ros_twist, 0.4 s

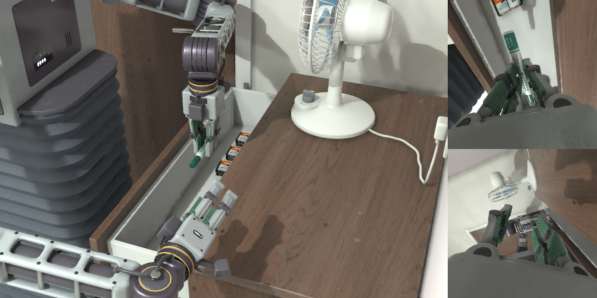R 623 -270 1067, 0 100 0, -58 0 -82, 50. L 475 27 972, 0 0 -100, 100 0 0, 15. Camera 972 -1040 1770, -32 76 -57, 93 38 -2

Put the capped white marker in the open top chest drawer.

right_twist: {linear: {x: 0.000, y: 0.000, z: 0.000}, angular: {x: 0.00, y: 0.00, z: 0.00}}
right_gripper: {position: 0.050}
left_twist: {linear: {x: -0.012, y: 0.006, z: -0.128}, angular: {x: 0.00, y: 0.00, z: 0.00}}
left_gripper: {position: 0.000}
